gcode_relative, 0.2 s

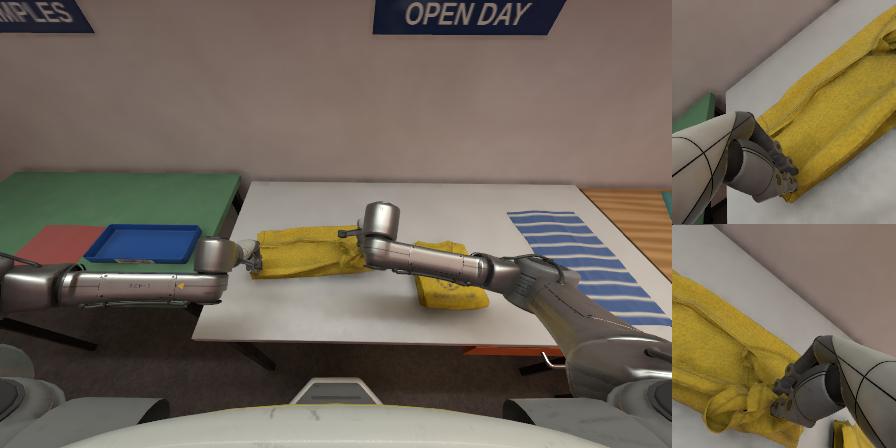R 535 -84 917, -16 -1 -99, 99 0 -16, 0, tips 17 41 135, 27 54 136, 7 54 137, -12 51 131. L 491 254 867, -11 0 -99, -99 1 11, 0, tips 17 -42 135, 25 -54 136, 6 -54 136, -11 -52 132. Base. Head 0 50. Camera 132 1 1520, 64 0 -77, 0 -100 0

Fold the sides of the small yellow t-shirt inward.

T1 G91 G1 X13.9 Y-0.1 Z-5.0 A0.4 B0.7 C0.0 S0.0
T2 G91 G1 X3.8 Y0.3 Z-2.7 A-0.2 B0.9 C0.0 S0.0
